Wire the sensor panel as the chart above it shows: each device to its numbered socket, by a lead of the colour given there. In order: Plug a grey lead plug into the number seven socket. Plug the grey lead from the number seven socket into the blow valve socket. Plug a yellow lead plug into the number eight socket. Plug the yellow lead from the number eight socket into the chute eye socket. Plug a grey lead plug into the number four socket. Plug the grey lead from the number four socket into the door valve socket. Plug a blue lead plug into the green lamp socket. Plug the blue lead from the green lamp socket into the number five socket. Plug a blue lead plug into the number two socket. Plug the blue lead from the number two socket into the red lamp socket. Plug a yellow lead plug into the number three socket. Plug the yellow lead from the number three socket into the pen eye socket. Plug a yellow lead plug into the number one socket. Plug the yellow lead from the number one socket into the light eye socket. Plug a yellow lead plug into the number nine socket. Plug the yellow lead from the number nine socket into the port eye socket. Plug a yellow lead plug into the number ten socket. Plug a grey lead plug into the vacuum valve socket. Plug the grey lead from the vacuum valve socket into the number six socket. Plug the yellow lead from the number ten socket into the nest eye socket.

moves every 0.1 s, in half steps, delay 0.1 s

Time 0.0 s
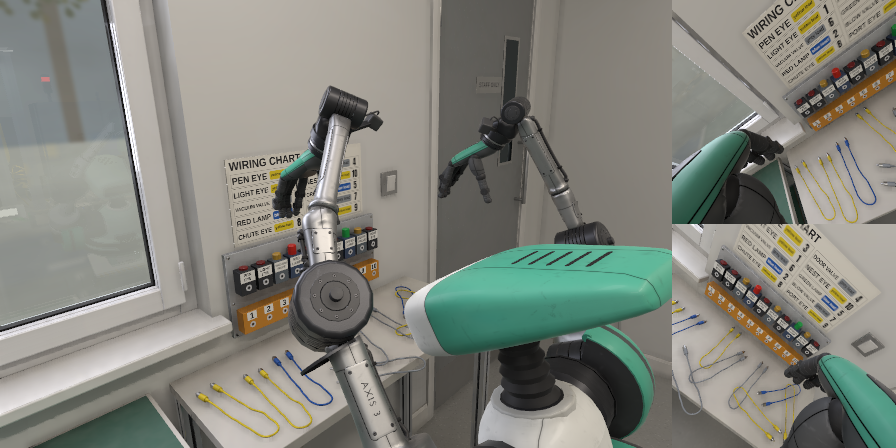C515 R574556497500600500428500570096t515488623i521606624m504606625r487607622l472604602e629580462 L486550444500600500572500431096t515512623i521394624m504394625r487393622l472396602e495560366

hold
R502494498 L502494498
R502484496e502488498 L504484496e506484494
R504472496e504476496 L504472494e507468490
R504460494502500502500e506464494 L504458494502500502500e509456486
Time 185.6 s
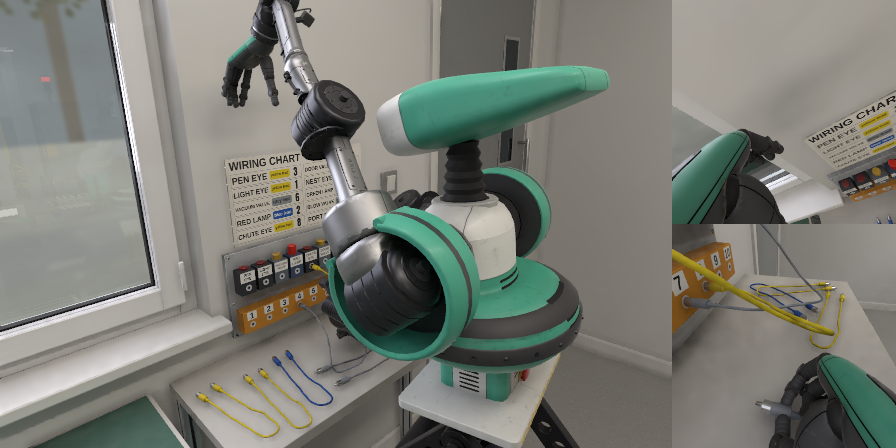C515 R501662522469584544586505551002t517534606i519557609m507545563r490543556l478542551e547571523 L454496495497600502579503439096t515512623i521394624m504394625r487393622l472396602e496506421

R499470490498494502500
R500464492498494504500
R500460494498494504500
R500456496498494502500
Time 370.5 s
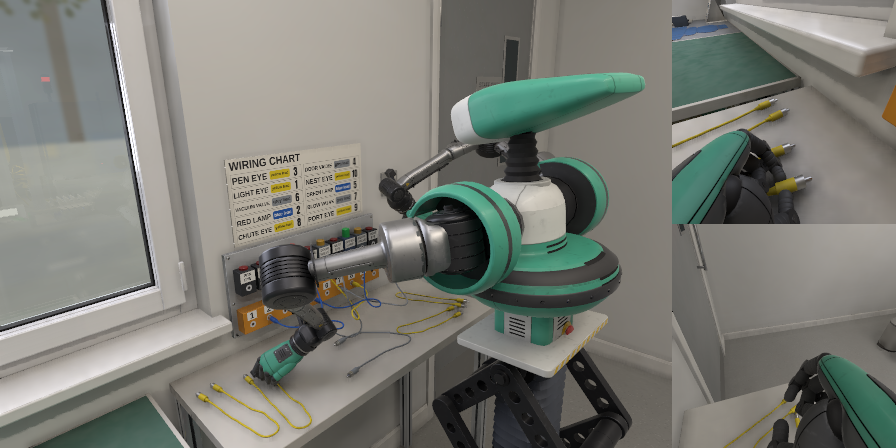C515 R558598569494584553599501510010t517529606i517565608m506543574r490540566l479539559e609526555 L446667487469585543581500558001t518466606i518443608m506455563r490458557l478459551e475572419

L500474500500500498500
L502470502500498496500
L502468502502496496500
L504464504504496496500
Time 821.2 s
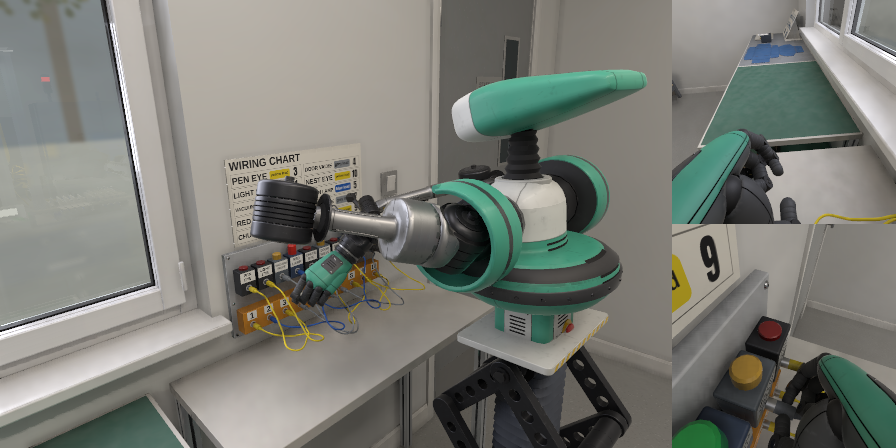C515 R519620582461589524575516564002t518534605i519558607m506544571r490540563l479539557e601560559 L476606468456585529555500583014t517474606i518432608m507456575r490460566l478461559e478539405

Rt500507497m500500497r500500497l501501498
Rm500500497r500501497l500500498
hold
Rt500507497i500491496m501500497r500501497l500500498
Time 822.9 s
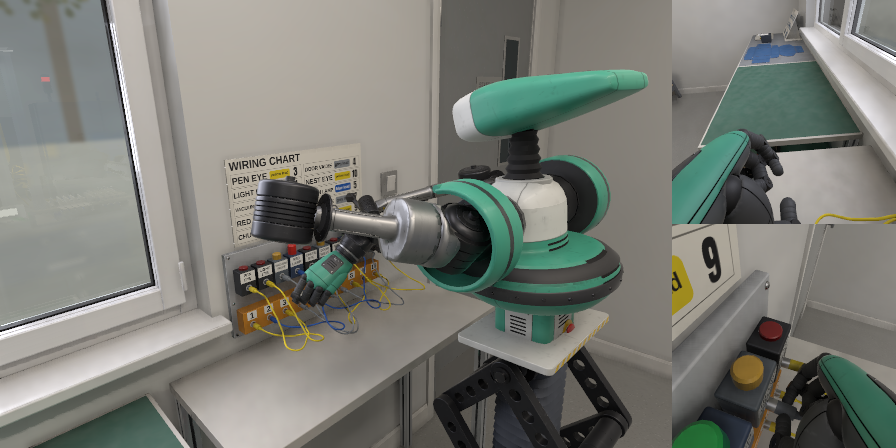C515 R519620583461589524575516564002t517535606i518558608m507545563r490542556l478541551e600560559 L476606468456585529555500583014t517474606i518432608m507456575r490460566l478461559e478539405

R494500506t504521488i505479486
R494500506m500500499
R492500508
Rl500500499
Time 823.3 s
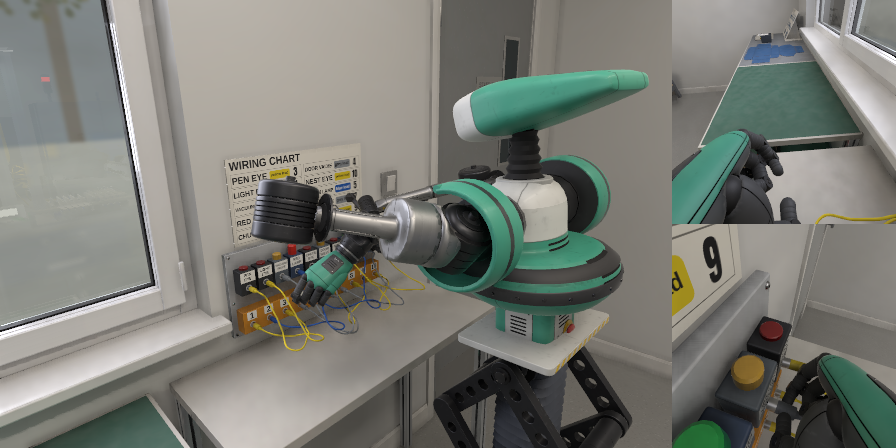C515 R518620583461589524575516564000t517536605i518558607m507545563r490543556l478541551e600561559 L476606468456585529555500583014t517474606i518432608m507456575r490460566l478461559e478539405

R491500510
hold
R489500509
R489502511
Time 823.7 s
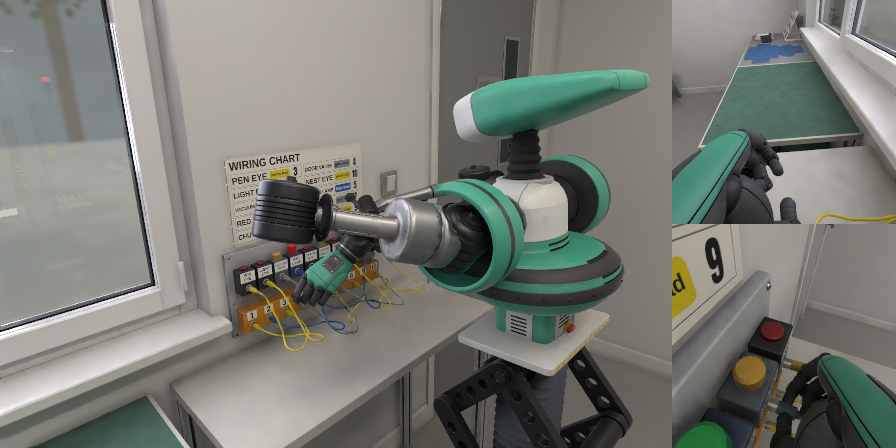C515 R518620583461589524575516564000t517536605i518558607m507545563r490543556l478541551e600561559 L476606467456585529555500583014t517474606i518432608m507456575r490460566l478461559e478539405

R489502511
R487502511
hold
hold
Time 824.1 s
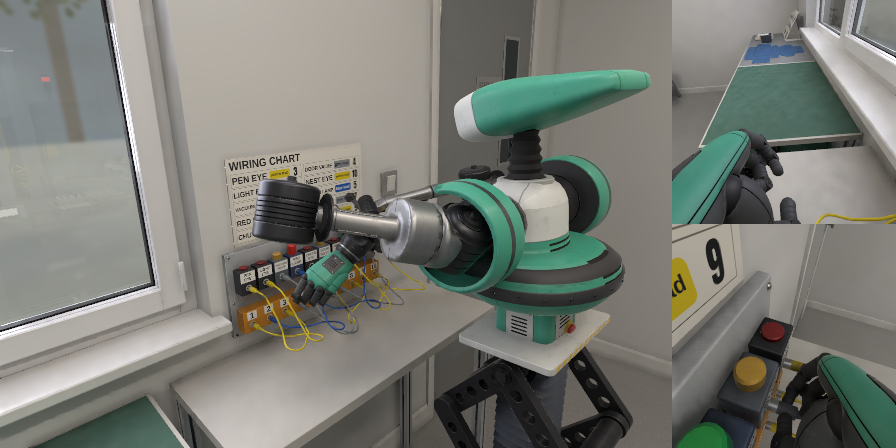C515 R518620583461589524575516564000t516536605i518558607m507545563r490543556l478541551e600561559 L476605467456585529555500583014t517474606i518432608m507456575r490460566l478461559e478539405

R489500509
R491500510
R492500508
R494500508
hold
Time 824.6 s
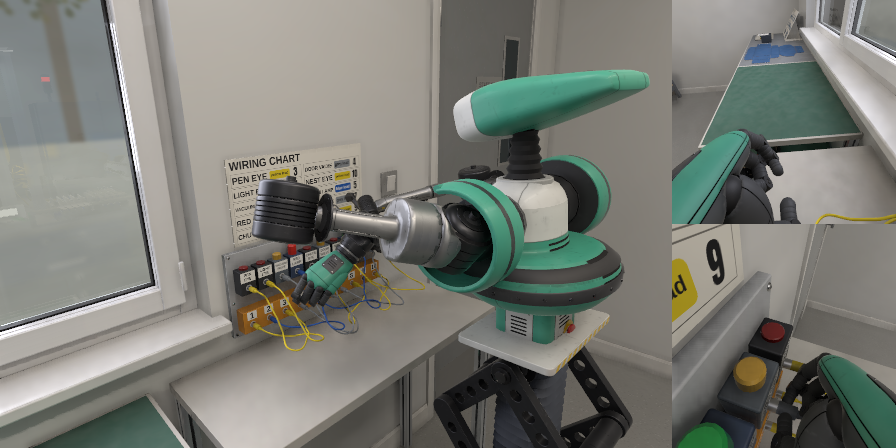C515 R518620583461589524575516564000t516536605i518558607m507545563r490543556l478541551e600561559 L476606467456585529555500583014t517474606i518432608m507456575r490460566l478461559e478539405

hold
R498502502
hold
Rt504521487
hold
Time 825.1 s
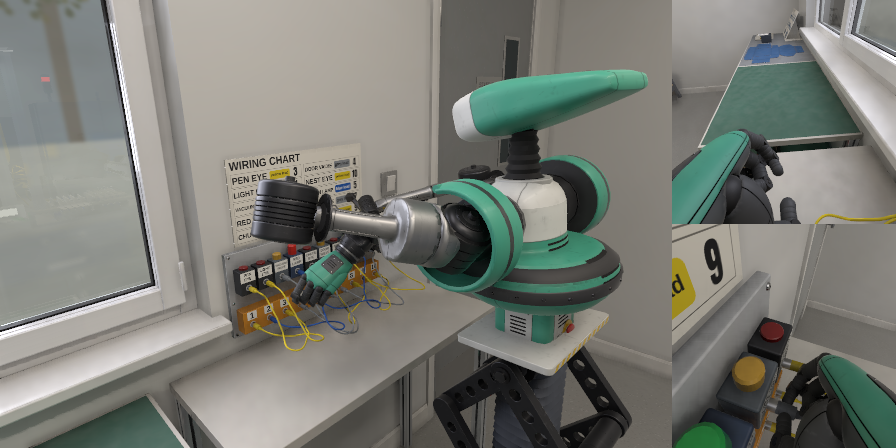C515 R518620583461589524575516564000t517536605i518558607m507545563r490543556l478541551e600560559 L476606468456585529555500583014t517474606i518432608m507456575r490460566l478461559e478539405

R500500500
hold
hold
hold
R500500500
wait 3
Rt502517490i504483489
Rt501507497i502493497
Rt500499500i500500501
Rt500499500i500501500
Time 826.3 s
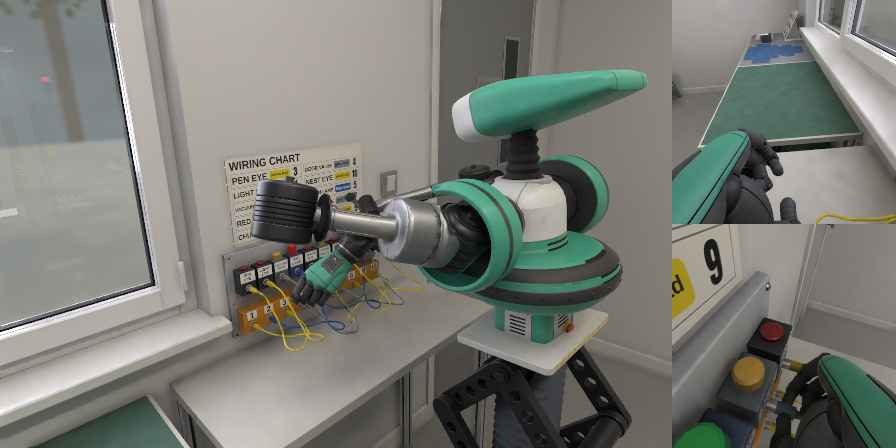C515 R518620583461589524575516564001t517535606i519558608m507545563r490543556l478541551e601560559 L476606468456585529555500583014t517474606i518432608m507456575r490460566l478461559e478539405

Rt500498500i499501499
Rt500498501i499502499
Rt500495500i499505499m500500501r500500501l500500501
Rt500494500i499506499m500499505r500499502l500499503
Rt500496500i499504500m500499506r500498506l501497504
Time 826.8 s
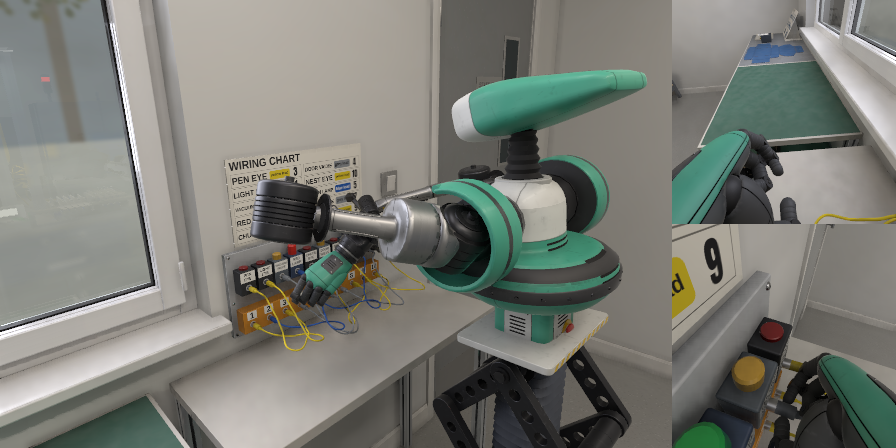C515 R518620583461589524575516564008t517531606i518563607m507545563r490543557l478541551e601560559 L476606468456585529555500583014t517474606i518432608m507456575r490460566l478461559e478539405

Rt501499500m500500506r500499504l501498505
Ri500500501m500500506
Rt500501500m499500505r500500502
Rl500500502
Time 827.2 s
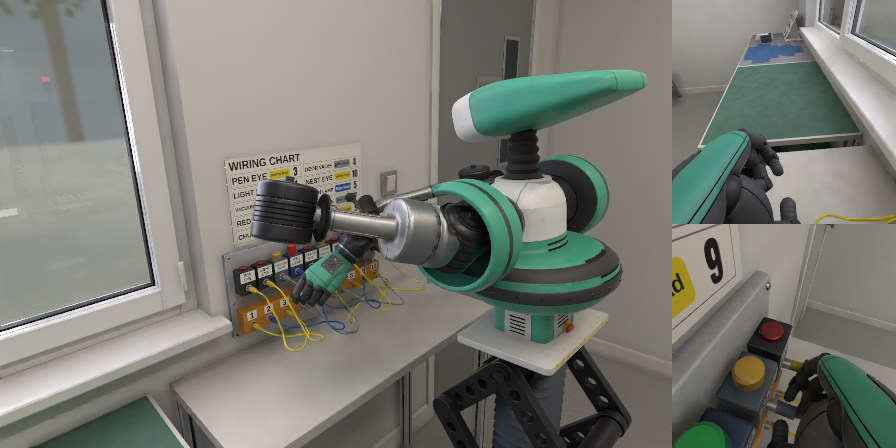C515 R518620583461589524575516564011t518528606i517565608m507544571r490541561l479539556e601560559 L476606468456585529555500583014t517474606i518432608m507456575r490460566l478461559e478539405

Rm500500502r500500502
Rr500500502l500500502
R500498500r500500502
R498494504r500500502l501500502
R496490508
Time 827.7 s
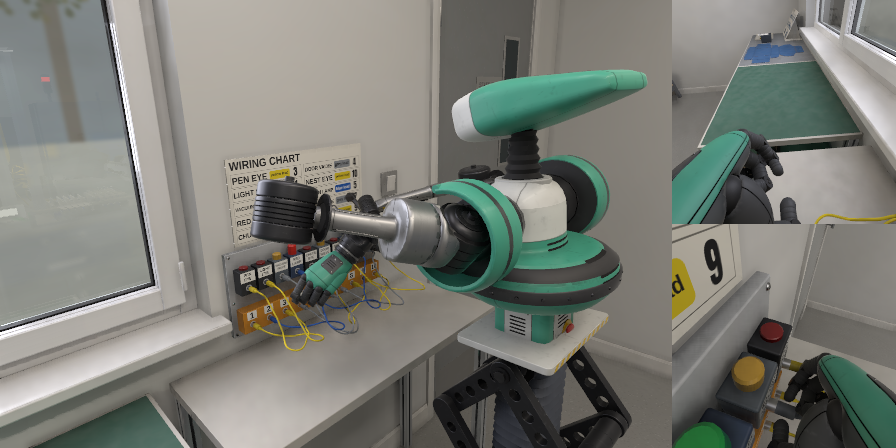C515 R518620583461589524575516564011t517529606i518565608m507544574r490541564l478539559e601560559 L476606468456585529555500583014t517474606i518432608m507456575r490460566l478461559e478539405

R496484504r500499501
R498480500r500499501
R500478498
R502476500
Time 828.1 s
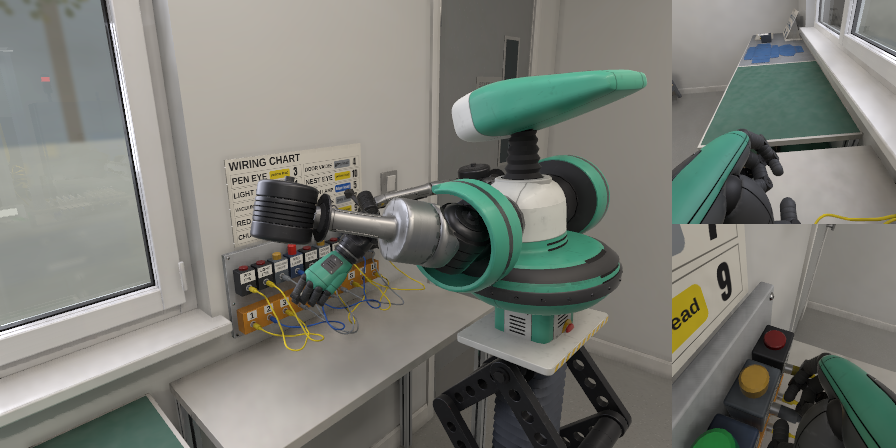C515 R518617584461589523575516564011t517529606i518565608m507544574r490540566l479539560e600559559 L476606468456585529555500583014t517474606i518432608m507456575r490460566l478461559e478539405

R502476500
R500478498
R500482498
R500486500
